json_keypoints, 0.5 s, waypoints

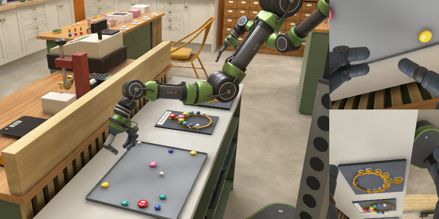R 700 -230 992, -14 22 -97, -84 -54 0, 126, tips 0 -75 146, 12 74 147, -12 74 147. L 285 797 928, 0 0 -100, -14 99 0, 35, tips 0 26 130, 12 -26 131, -12 -26 130. Base. Camera -712 1380 1608, 72 -57 -41, -62 -79 0
{"right": {"points": [716.9, -255.5, 1108.1, 761.2, -189.9, 992.0, 638.5, -269.2, 992.3], "thumb": [0.0, -74.9, 145.6], "index": [11.5, 73.6, 146.7], "middle": [-11.5, 73.6, 146.7]}, "left": {"points": [285.5, 797.6, 1047.7, 281.6, 824.2, 927.6, 289.4, 770.0, 927.8], "thumb": [0.0, 26.2, 129.6], "index": [11.5, -25.5, 130.8], "middle": [-11.5, -25.7, 130.3]}, "base": [0.0, 0.0, 0.000]}

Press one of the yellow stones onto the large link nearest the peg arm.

{"right": {"points": [717.0, -255.6, 1108.0, 761.2, -189.9, 992.0, 638.5, -269.2, 992.3]}, "left": {"points": [259.8, 888.1, 1055.2, 255.4, 915.2, 935.2, 265.4, 861.5, 935.2], "thumb": [0.0, 25.8, 129.6], "index": [11.5, -25.0, 130.4], "middle": [-11.5, -25.6, 130.6]}, "base": [0.1, -0.1, 0.000]}
